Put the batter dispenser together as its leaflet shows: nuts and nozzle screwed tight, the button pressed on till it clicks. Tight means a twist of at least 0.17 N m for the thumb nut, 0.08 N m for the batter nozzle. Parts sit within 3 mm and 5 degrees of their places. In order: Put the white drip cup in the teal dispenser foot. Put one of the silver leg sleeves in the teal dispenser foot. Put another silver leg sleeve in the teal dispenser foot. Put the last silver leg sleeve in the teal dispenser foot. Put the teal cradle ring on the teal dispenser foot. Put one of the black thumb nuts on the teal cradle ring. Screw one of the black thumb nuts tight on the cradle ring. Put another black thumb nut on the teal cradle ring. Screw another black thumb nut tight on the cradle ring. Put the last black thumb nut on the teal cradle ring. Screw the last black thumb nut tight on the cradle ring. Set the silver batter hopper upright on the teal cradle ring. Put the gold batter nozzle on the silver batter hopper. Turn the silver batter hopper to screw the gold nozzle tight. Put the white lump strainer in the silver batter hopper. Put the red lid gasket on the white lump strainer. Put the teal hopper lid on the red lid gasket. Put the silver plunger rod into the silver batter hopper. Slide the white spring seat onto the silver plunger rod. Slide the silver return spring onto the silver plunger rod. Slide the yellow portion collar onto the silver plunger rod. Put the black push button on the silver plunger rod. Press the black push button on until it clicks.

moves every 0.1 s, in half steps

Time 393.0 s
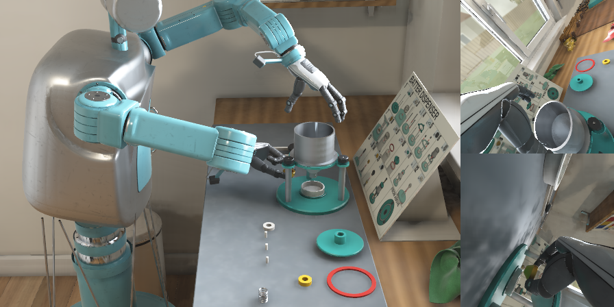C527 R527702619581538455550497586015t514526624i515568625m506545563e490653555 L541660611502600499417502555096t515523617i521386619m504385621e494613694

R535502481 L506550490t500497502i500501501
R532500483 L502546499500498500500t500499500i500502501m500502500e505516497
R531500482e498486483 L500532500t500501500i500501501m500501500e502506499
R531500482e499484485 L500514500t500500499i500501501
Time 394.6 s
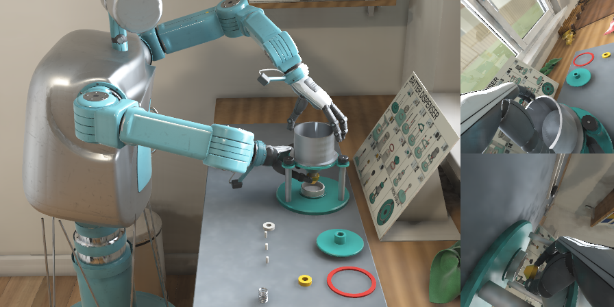C527 R540700611581538455549498587015t514526624i515568625m506545563e489648547 L542670610501600500415500553096t515520619i521387620m504386621e496617692

hold
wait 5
Lt500493503i500505503m500506503
L500500500500506500500t500488505i500510505m500512504
L498500501501540502500t500488505i500512505m500512503
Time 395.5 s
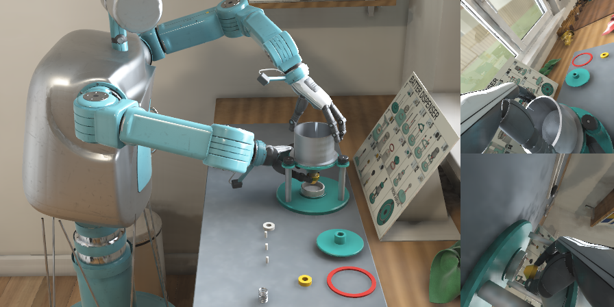C527 R540700611581538455549498587015t515526624i515568625m506545563e489648547 L542670610500600501418500558096t515513622i521393623m504394624e496617692

R500498500 L498498501501574502500t500491503i500512503m500511502
L501498502498590501500t500505498i500503501
R500498500 L500500500498592501500t499501500i500502501m500501501
L500500500500594500500t499495501i500503501m500501500
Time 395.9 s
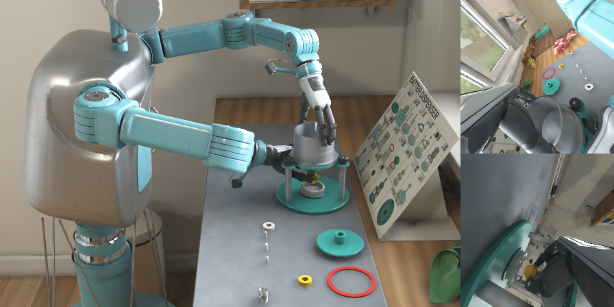C527 R540700611581538455549498587015t515527624i515568625m506545563e489648547 L541669610500600500469499595096t515514622i521397625m504399626e498628694

L500500500499592498500t500492502i500505501
L498502501499560498500t500498501i500502501
L500502500500516500500t500502499i500498500m500501500
L500500500502466499500t500503498m500499500e500478530
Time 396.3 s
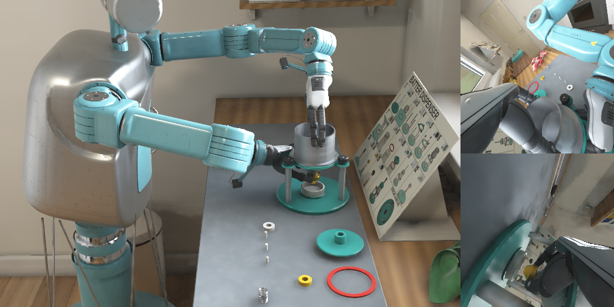C527 R541700611581538455549498587015t515527624i515568625m506545563e489648547 L541669610500600500499500600096t516513622i521396625m504400625e498633686

L501500502502426499500t500503498i500498499m500498500
L500500504500408500500t500504498i500498499m500497500e491442552
L501502502497406499500t500506497i500495498m500493499
L501502502499406498500t499503498i500488494m500491497
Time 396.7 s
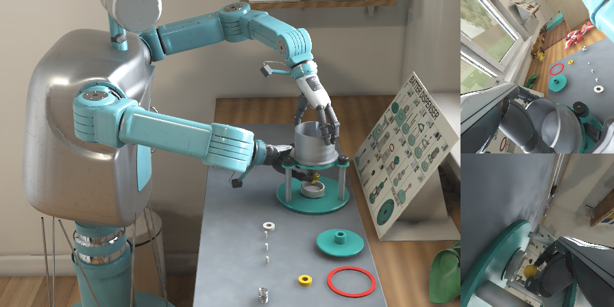C527 R540700611581538455549498587015t515527624i515568625m506545562e489647547 L541669610500600500439500579096t516519619i522394624m504394625e497622695

Rt502509498 L502502504500404500500t499501500i499491495e483436475
L501500502500402500500t499498501i499492494
R500498500 L499498498500398500500i500498498
L501498497499392498500t500497501i500507502m500502501e488488416
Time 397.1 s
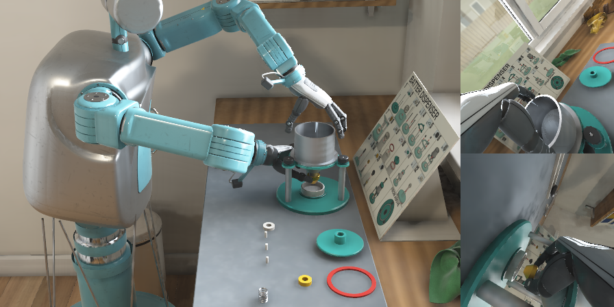C527 R541700611581538455549498587015t515527624i515568625m506545562e489648547 L542669610499600500402499518096t515517620i521387620m504389623e493611686

L502498499501390497500t500493504i500512506m500507503e495528408
L499500498502394499500t500490504m500511503e498562406
L497504499500432500500t500490503i500510502m500511501e501556438
L496502502500480500500i500503500m500506500
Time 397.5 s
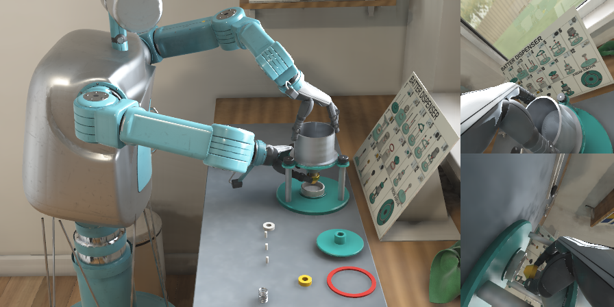C527 R540700611581538455549498587015t515527624i515568625m506545562e489648547 L542669610501600500409500460096t515510623i521398625m504399625e493619670

L496502502501538502500t500502499i500501500m500500501e515516542
L500500500501584502500t500498501i500500501m500501501
L500500500500608500500t499494502i500505502m500503501
Rt501509498i501492499 L497498499500612500500t499491502i500507502
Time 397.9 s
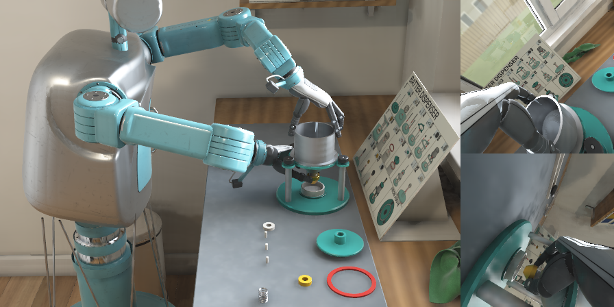C527 R541700611581538455549498587015t515526624i515568625m506545563e489648547 L542669610500600501402500518096t516511623i521396625m504399626e496622683

Rt501508498i501494499 L497500499500610500500t499490502i500509502m500507499e510528579
Rt501509497i501492498 L500500500498608501500t498488503i500511502m501508500
R500498500t501508498i501493498 L500500500498604501500
Rt501510498i501492498 L500500500498600501500i500508501m501506500
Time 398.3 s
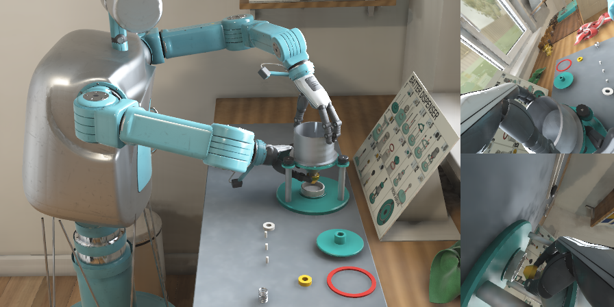C527 R540699611581538455549498587015t515526624i515567625m506545563e489648547 L541669610500600501442500582096t515512623i522400625m504400625e498629695

L502500499498598501500
L502502499498600501500
L499502498498586501500t500492502i499503501m500503500
L499502498497546499500t500499500i500501500m500501500
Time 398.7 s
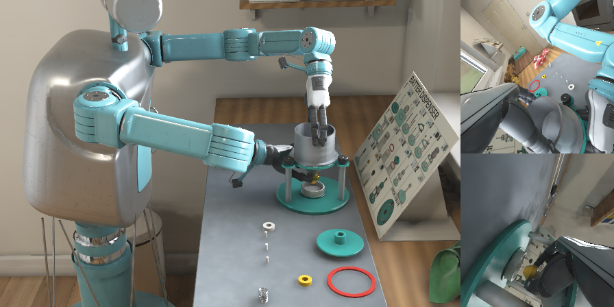C527 R541699611581538455549498587015t515526624i515567625m506545563e489647547 L541669610499600500502500600096t515512623i522399625m504400625e499636686

L500502500499496498500t500501500i500499500m500499500
L501502502501448497500t500501499i500499500m500498500e502488551
Rt501509498i501494499 L501500502500416500500t500502499i500498500m500497500
Rt500507498 L498500501498404501500t500503499i500498500m500497500
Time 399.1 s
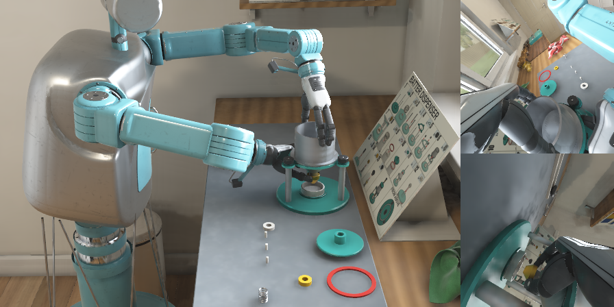C527 R541699611581538455549498587015t515526624i515568625m506545563e489647547 L542669610500600501462499592096t515514622i522397625m504397625e499633692

Rt501509498i501493499 L497500499500404500500t500507497i500491497m500491498
Rt501510498i501491498 L499500498500402500500t500504498i499491496
Rt500507498i500493498 L500498500499396498500t500501499e493454470
Ri500494499 L500498500499392498500t500499500i499498499
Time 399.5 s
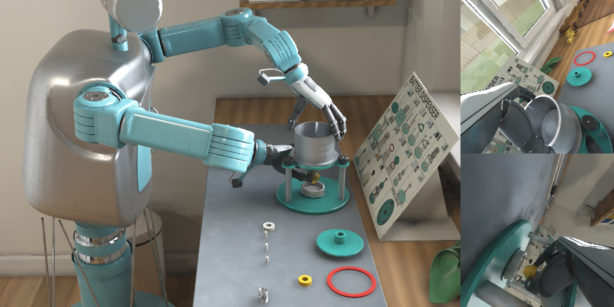C527 R541699611581538455549498587015t515526624i515568625m506545562e489648547 L542669610500600501410500543096t515518620i521388621m504389623e498625692

L502498499499390498500t500498501i500502501m500501500
Rm500500501 L502500499500390500500t500491504i500509504m500507502
L500500500500388500500t500487504i500514504m500512502
L498500501500418500500t500487503i500513503m500511502
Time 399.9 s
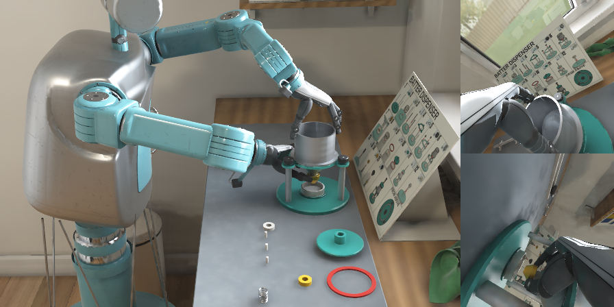C527 R540699611581538455549498587015t515527624i515568626m506545563e489648547 L542669610500600500406500466096t515510623i521397625m504398625e495622674

Lt501501500i500503501
L498502501500522500500t500502499i500503501m500501500
L498500501500572500500t500497501i499506502m500502500
L497500499501602502500t499490503i500509502
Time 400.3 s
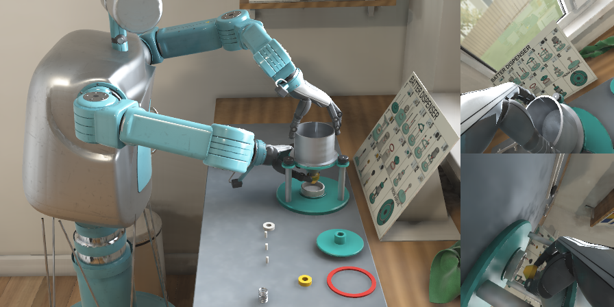C527 R540699611581538455549498587015t515526624i515568626m506545563e489648547 L542669610500600500400500492096t516512623i521399625m504400625e495622676

L497500499501612502500t499489503
L499502498498612501500m500503501
L499502498498608501500
L499500498498604501500e504534538
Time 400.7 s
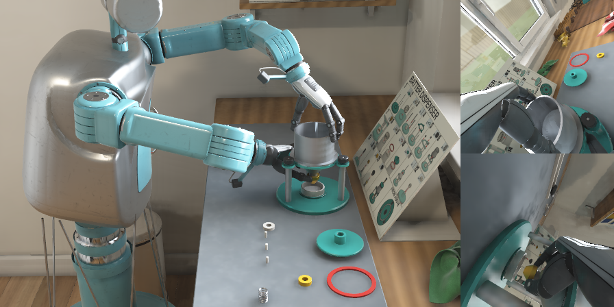C527 R540699611581538455549498587016t515526624i515568626m506545563e489648547 L542669610500600501424499565096t515511623i521399625m504399625e498628693

L499500498498602501500e503526514
L500500500498600501500
L500500500500600500500
L497500499499594498500t499492502i500506501m500502500
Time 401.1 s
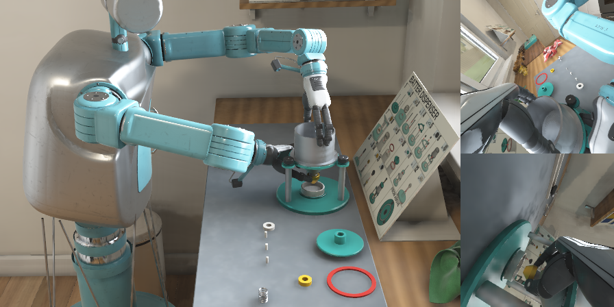C527 R541699611581538455549498587015t515526624i515568626m506545563e489648547 L542669610500600501487499599096t515511623i521399625m504399626e499634691

L497500499497558499500t500497501i500502501m500501500
L498502501500512500500t500501500i500499500m500499500
Ri501494498 L500502500502460499500i500498500m500498500e501490536
Rt500508498i501493498m500500499 L502502499502422499500t501501500i500498500m500497500
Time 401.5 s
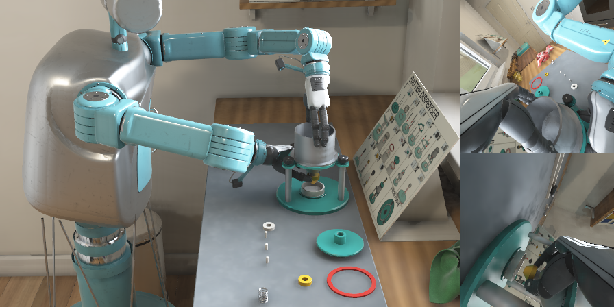C527 R541699611581538455549498587015t515526624i515568625m506545563e489648547 L541669610500600501483499599096t514514622i522396625m504398626e499635688

Rt500507499i501495499 L501500502499406498500t501501500i500498500m500497500
L501500502497404499500t501504498i500496498m500494499
L500500500498402501500t501505497i499491495m500492497e495456503
Ri501494499 L500500500498398501500t500504498i499493496
